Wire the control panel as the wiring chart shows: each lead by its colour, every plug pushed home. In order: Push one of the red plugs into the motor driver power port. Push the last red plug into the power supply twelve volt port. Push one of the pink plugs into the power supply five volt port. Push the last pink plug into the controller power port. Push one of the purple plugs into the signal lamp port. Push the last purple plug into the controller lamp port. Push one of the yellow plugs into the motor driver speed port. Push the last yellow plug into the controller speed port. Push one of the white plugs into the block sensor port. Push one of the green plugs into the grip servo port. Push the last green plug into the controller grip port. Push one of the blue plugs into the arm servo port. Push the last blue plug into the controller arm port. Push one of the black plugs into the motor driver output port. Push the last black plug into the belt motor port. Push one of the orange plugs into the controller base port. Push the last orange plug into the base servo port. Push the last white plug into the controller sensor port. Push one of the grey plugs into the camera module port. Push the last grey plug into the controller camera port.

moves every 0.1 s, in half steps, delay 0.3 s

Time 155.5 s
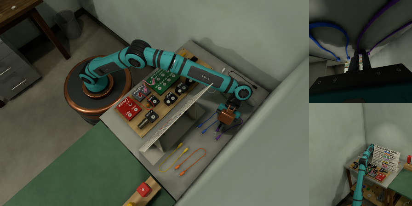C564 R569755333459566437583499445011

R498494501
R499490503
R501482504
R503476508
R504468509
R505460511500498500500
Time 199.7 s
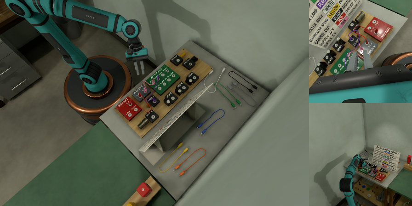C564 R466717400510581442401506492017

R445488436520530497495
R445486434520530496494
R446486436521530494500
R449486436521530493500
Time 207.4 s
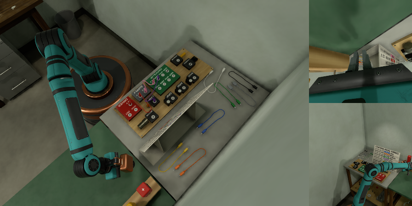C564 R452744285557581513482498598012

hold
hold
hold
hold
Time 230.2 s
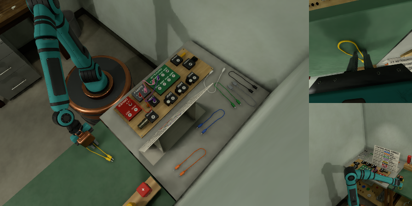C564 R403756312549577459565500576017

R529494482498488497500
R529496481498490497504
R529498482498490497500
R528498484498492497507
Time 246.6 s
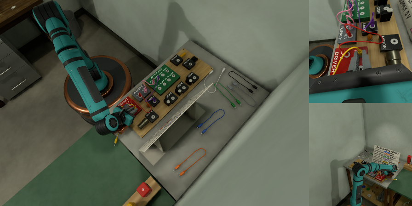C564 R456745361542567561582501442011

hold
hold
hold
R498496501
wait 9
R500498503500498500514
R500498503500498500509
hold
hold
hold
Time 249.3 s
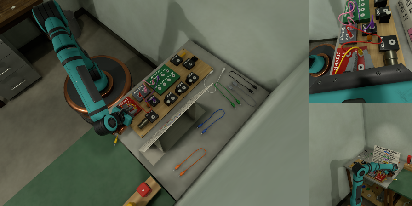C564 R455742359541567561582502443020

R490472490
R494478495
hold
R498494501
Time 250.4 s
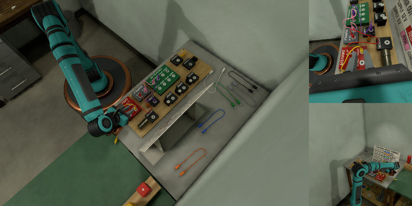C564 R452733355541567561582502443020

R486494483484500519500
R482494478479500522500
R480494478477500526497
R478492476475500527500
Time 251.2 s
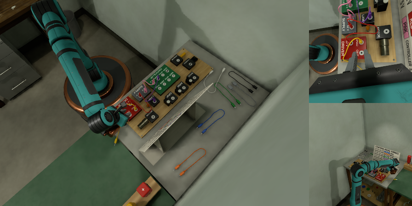C564 R448732350526584548581508442021

R479490474472496523504
R477490472471496521500
R477490472468494521500
R479488474468494521500
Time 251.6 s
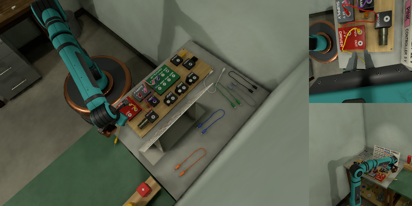C564 R444731345512594532581510442021

R479490473470492519500
R479494471468492517500
R479498470467490516500
R480500470467488515503
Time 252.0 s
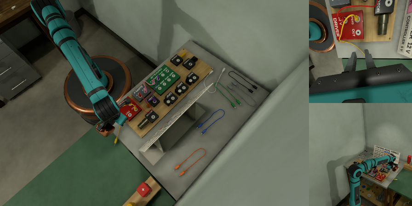C564 R440730339498599514581510443025

R483504471467488515500
R483506470468488513496
R484506470468486513500
R482506471467484511500
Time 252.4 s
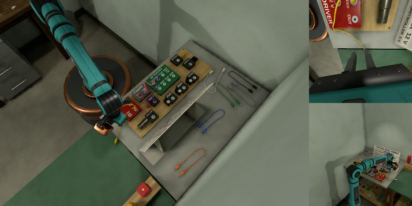C564 R436729334487599494584508446028

R486504471467482510500
R485506472468482508500
R485506472471482508500
R485506469470480508500
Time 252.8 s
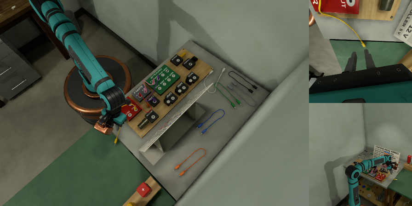C564 R434731328481594473588505452024

R485506472470480507500
R488508475470478506500
R490510478472476506500
R491512480472476505500
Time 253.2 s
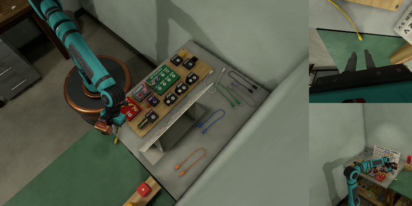C564 R431732323480586454593501462024

R493516483476476505500
R495520487480480503500
R496522491486484503500
R495520493490490502500
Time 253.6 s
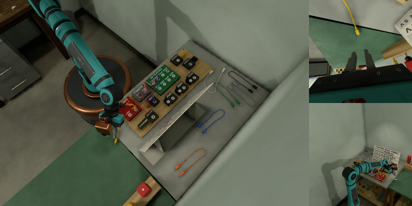C564 R429734318485576437597500476024

R495518493494494501500
R495514495
R496510497498498500500
R496506499
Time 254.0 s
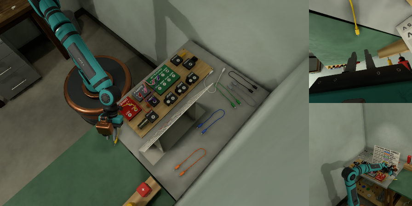C564 R429738316490569429599500486024

hold
hold
hold
hold
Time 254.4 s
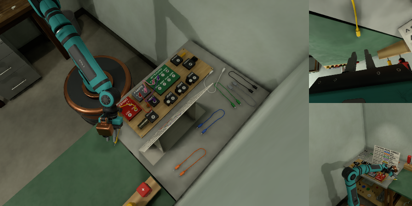C564 R428741315491568427599500488024

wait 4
R500504502502502498500
R501512506506504497500
R503524510510508497500
R506532513514510498503
R506538515516512498500
R507540517516512497495
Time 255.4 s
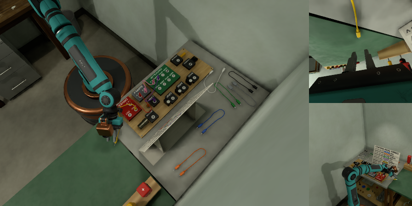C564 R428742315491569428599499487024

R506536513514512497500
R504532509510508498500
R501524504506504499500
R498518500
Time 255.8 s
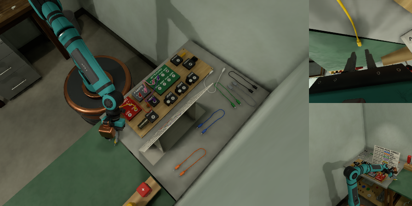C564 R429749317487575435598499480024

R498512499
hold
R498502500
hold
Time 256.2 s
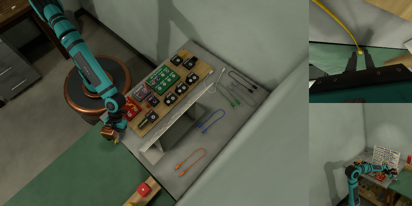C564 R430754318486578439597499477022

R500498502500500500478
R500498502
hold
hold
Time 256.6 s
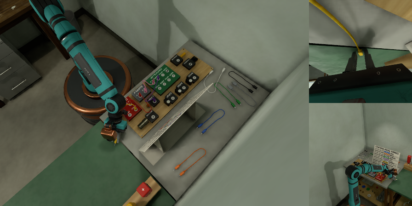C564 R429756318486578439597499477022

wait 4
R497496497500500500515
R498496490500500500495
R496496483500500500493
R494496477500498500488
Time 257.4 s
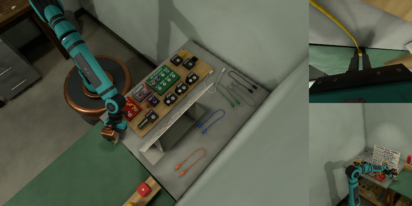C564 R430756318486578439597499477011

R493496471500494500500
R493498469500490500500
R492500467500488500500
R493500469500486500500
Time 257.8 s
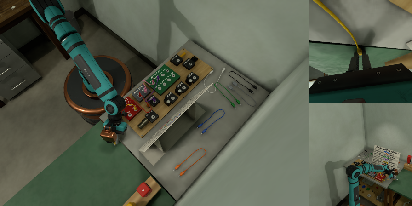C564 R429755316486578439597500477011

R495500474500488500500
R497500480
R499500490498496498500
R497500496498498498515
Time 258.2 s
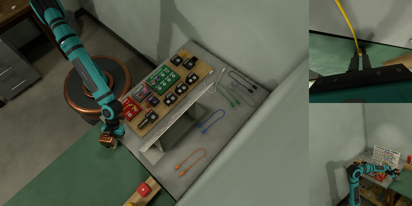C564 R428755310489578439598500483011

R498500500500500500506
R498498500500500500500
hold
R498496502498500500500
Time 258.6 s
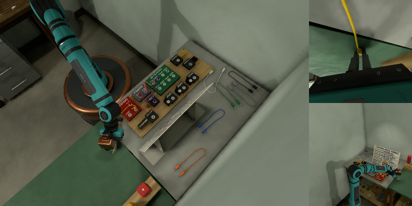C564 R428755307493578438599499488017

R498498502490500501500
R500498502482500502500
R500496502476500503500
R501496504476500503500
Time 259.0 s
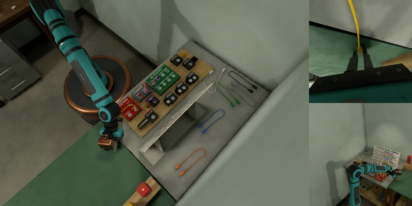C564 R428756306493578438599499488017

R500498502482500502500
R500498502
hold
hold
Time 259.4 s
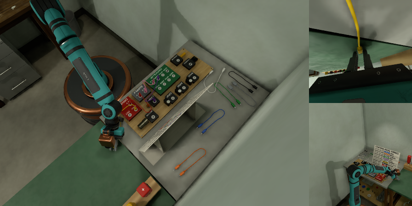C564 R428755306491570429599500487017

hold
hold
hold
hold
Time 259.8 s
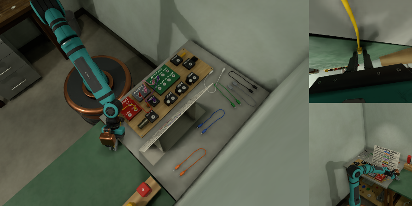C564 R428756307491567426599500487017

R500496502500500500505
R501496506502504500500
R501496510504506499497
R500496514506508499500
R500496514508510499500
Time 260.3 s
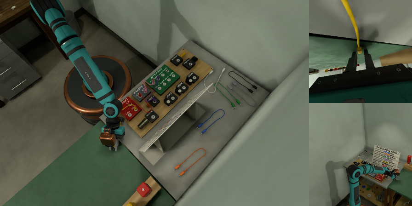C564 R428755307491567426599500487022

R501496516508510499500
R503498516506508499500
R503498516
R503498514502504500500
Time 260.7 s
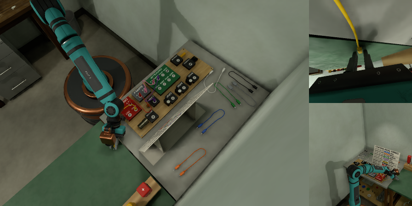C564 R428755308488569429599500483019

R503498514
R503498512
R502498510
hold
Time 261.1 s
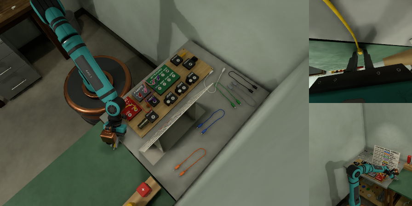C564 R429755311485571431598500479019

R499498504
hold
hold
hold
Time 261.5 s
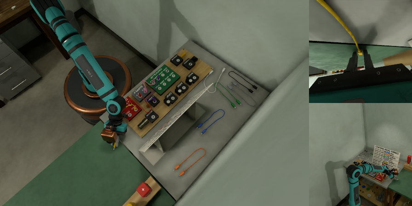C564 R429755313485571432598500478019

R500498500500500500481
hold
hold
hold
hold
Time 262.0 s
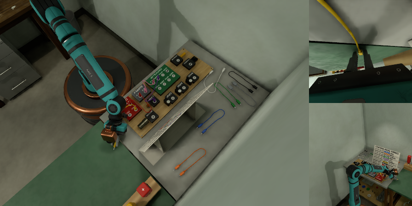C564 R429755313485571432598500478012

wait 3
R498494502
R498492502
R498486500
R500480500
R500472498
R500468498
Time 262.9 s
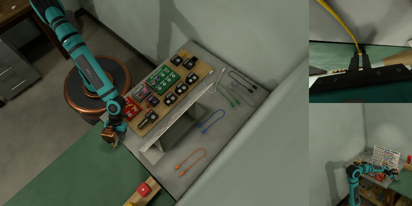C564 R429755313485572432598500478011

R498466498
R498464500
R498462502
R499460506500498502500
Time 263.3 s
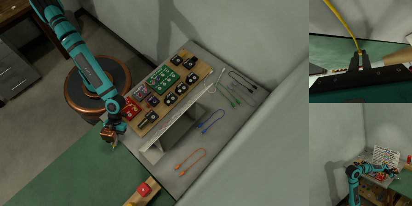C564 R429751312485572432598500478011

R499456515501494506500
R500454520502490510500
R501450526503486516500
R500450531506484519500
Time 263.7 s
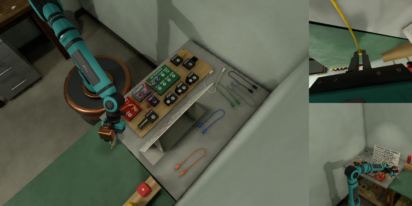C564 R429744312485572432598500479011

R499448533508480523500
R498446533509478525500
R499446532509476527500
R500446534510476527500
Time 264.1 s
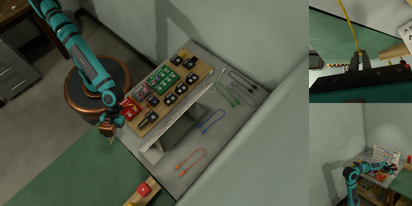C564 R429736317484572432599509486011

R501446534509476528500
R501450534509476528500
R504452536510476527500
R506454541511476527500
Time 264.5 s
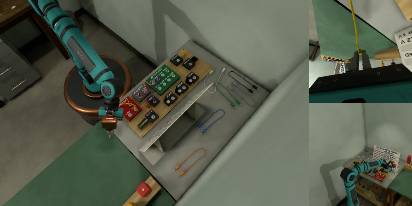C564 R429727323482573434597526502011

R511458546512476526500
R514462550511476527500
R513464551512476526500
R514464553511476525500
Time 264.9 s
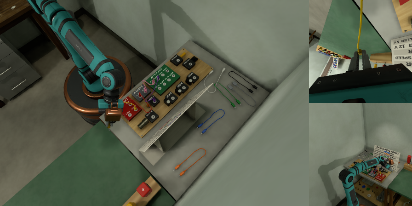C564 R430718329479573435589542519011

R514466553511476526500
R515466555513476525500
R514466555514476525500
R516464554513476525500
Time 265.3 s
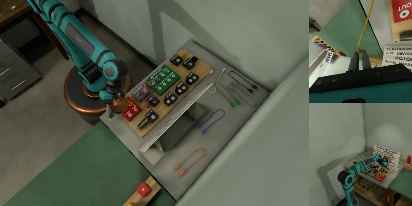C564 R433711338477574437577554535011

R516464553513476527500
R516466552512476526500
R517470552515476525500
R520474552514476525500
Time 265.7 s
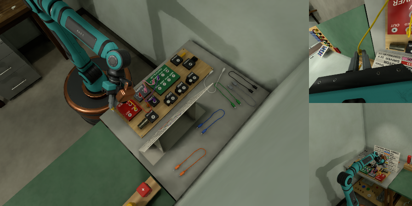C564 R435706348474575439560562550011

R526480551514476525500
R531488549513476525500
R537496548515476524500
R540502546515476524500
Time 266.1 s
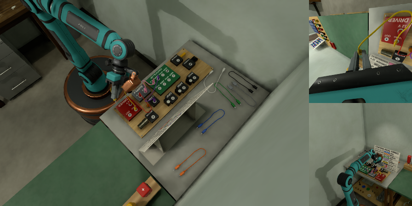C564 R438701356472575441543565562011

R541504545515476524500
R540504543514476523500
R528502529511484514500
hold
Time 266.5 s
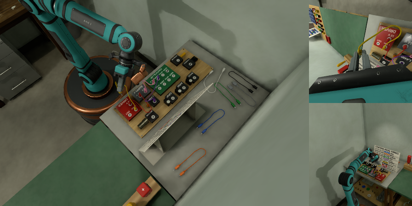C564 R445699366468576443520564574011

hold
R496498500500500500500
hold
R500498504500498502500
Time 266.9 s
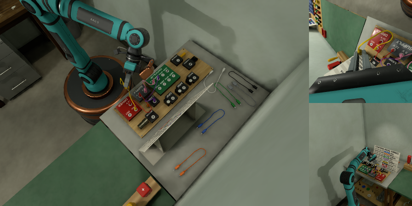C564 R451700372467576444505560580011

R515500517504490508500
R530504533511482517500
R541506541515478522500
R542506545515476525500
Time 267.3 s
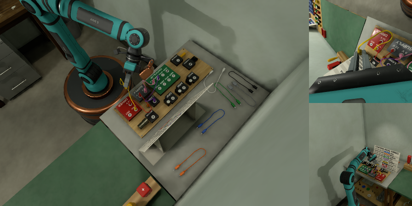C564 R451700372466576444504560580011

R544506545516476524500
R543506545517476523500
R544510543517476524500
R543514539516476523500
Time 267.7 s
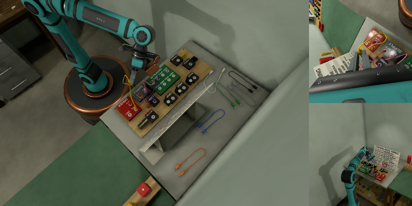C564 R458701378464576446487554583011

R543518534516476522500
R542522530517476522500
R541528526518476524500
R540532523517476524500
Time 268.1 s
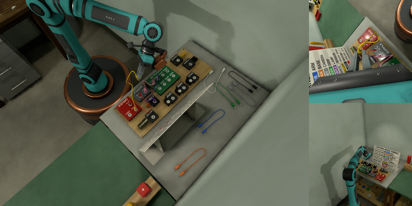C564 R466703386461575447466541584011

R541532521516476523500
R541532521516476522500
R539530520517476522500
R540532520517478521500
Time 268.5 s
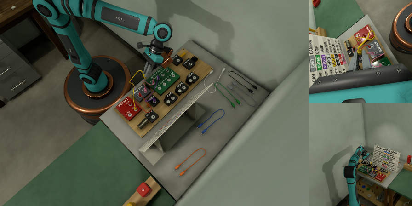C564 R473707390458575449450528582011

R540532521514482517500
R542534519512486514500
R542532520507490510500
R541532521506494506500
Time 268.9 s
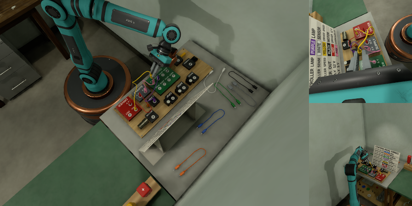C564 R482714395455574450433509574011

R539532520
R534532518
R525532512
R518532507
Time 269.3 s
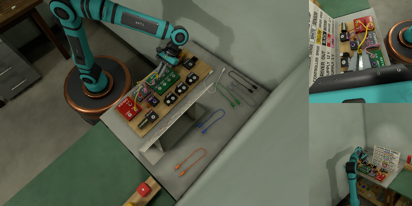C564 R490721398453573451428500569011

R508534503
R501534499
R494532497
R492530494
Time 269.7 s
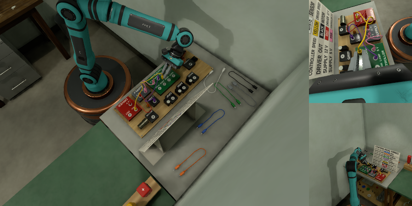C564 R496727401453573451428499569011

R489526494
R487522493500498500500
R485516490
R483510488
